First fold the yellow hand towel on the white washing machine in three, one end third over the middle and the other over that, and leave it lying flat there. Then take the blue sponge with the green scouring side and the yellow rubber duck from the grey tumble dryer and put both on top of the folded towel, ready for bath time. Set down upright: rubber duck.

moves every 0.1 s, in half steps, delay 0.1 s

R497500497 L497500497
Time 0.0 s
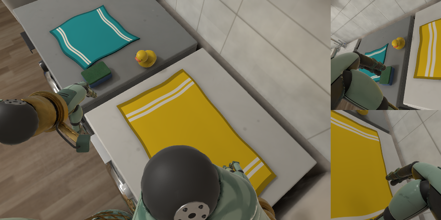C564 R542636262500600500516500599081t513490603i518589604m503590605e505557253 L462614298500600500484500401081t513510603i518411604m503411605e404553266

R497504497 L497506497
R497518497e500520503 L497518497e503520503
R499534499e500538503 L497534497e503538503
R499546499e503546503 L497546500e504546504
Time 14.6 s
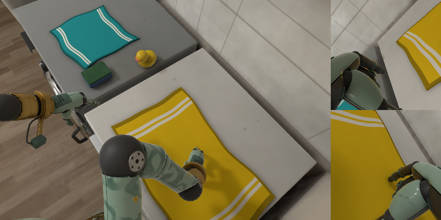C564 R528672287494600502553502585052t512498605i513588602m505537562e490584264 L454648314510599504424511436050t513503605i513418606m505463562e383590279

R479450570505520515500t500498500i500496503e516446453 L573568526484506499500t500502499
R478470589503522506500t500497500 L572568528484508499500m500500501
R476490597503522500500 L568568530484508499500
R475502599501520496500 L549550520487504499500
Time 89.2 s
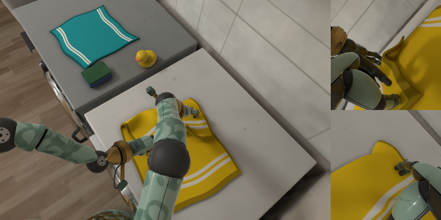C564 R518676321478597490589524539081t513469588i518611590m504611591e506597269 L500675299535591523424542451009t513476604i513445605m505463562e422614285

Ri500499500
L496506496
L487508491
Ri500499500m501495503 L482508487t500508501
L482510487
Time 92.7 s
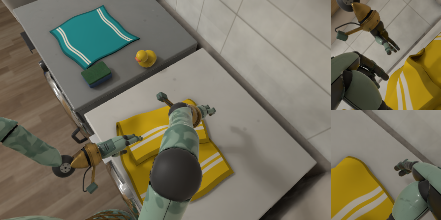C564 R530662315487599507588508547081t513469588i518610590m503610591e506582259 L482667297554578532433563460040t511500604i513432605m505463562e402615290

R526498480e492498503 L432510506514504472500
Re499506507 L446508505513504480500
R497504500
L494502497
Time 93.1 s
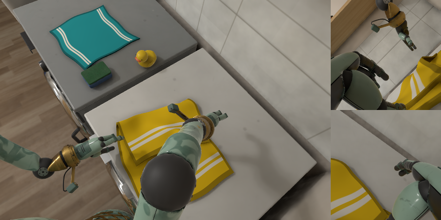C564 R536661312488598514588504548081t513469588i518610590m503611591e504579257 L470668299567564537444577469030t513490604i513432605m505463562e385626288

hold
hold
hold
hold
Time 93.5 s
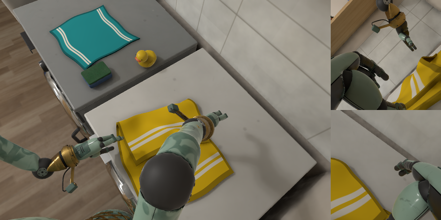C564 R536661311488598514588504548081t513469588i518610590m503611591e504579257 L470668298567564537444577469030t513490604i513432605m505463562e384626288

R496500499 L497500497
R496500499
hold
hold
hold
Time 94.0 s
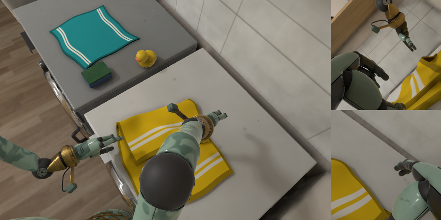C564 R536661312488598514588504548081t513469588i518610590m503611591e504579257 L470668298567564537444577469030t513490604i513432605m505463562e384626288

Rt500502503i499497503m500494503
Rt502507507i497491508m500467506
Rt502513511i496483512m501438492
Rt502517511i496482511m502435473
Rt499515509i497486508m502457466
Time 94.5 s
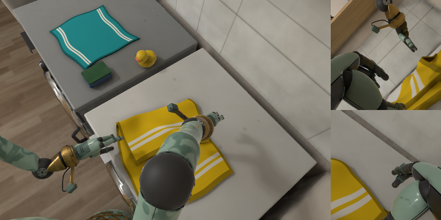C564 R536661312488598514588504548081t515479598i514597600m504554587e504579257 L470668298567564537444577469030t513490604i513432605m505463562e384626288

Rt499510505
Rm501495491
Rt499502501m500499497
Re509504502
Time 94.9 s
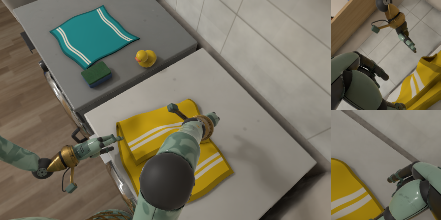C564 R536661312488598514588504548061t514489603i513588604m505537564e504579257 L470668298567564537444577469030t513490604i513432605m505463562e384626288

Re524504495
Re542506487
Re556508483
R498500496e561514480
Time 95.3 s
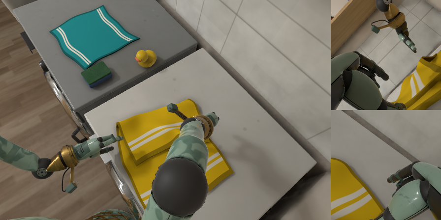C564 R536661312489598513588504548060t513490603i513587604m505537563e511579254 L470668298567564537444577469030t513490604i513432605m505463562e384626288

Re563522482
Re563528482
Re560534482
R490502496501500499500t500505501i500494501e545534490
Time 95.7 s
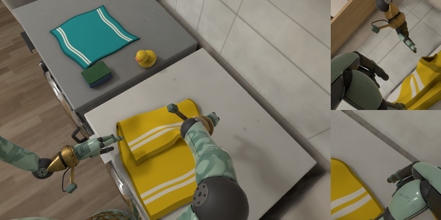C564 R536661311489598514588504548060t513490603i513587604m505537563e525584249 L470668298567564537444577469030t513490604i513432605m505463562e384626288

R464504492501504496500t500511501i500488501e506514508
R440508489500508494500t500513501i500488501e472498528
R430514488498510493500t500506501i500498500e458496537
R439522487497510494500t500501500i500504499
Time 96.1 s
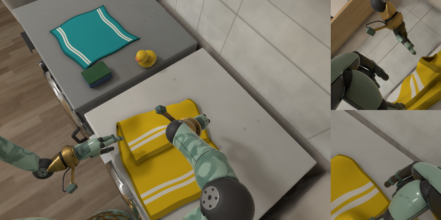C564 R525663310494599514590500543043t513501605i513575606m505537563e521584252 L470668298567564537444577469030t513490604i513432605m505463562e384626288

R460538490t500504500i500499499
R481548494500502500500t500503499i500499499e494532533
R496548496t500503500i500497500e503536527
R500538497500500500500t500508500i500491500m500500499e500530521
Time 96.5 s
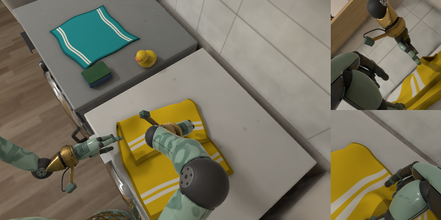C564 R520671309495599514591499541040t513504604i513576605m505537563e518587257 L470668298567564537444577469030t513490604i513432605m505463562e384626288

R500518497t499500500i500499500m500499500
Rt500509500i500492500m500500499
Rt500498500i500503500m500500501
hold
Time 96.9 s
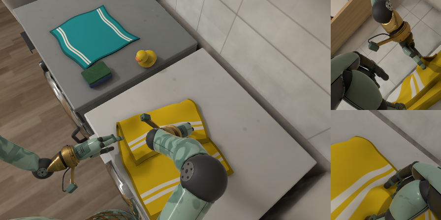C564 R520674309495599513591499541032t513509605i513570606m505537562e518591260 L470668298567564537444577469030t513490604i513432605m505463562e384626288

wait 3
Rm500500499
R500498497
hold
R499500499
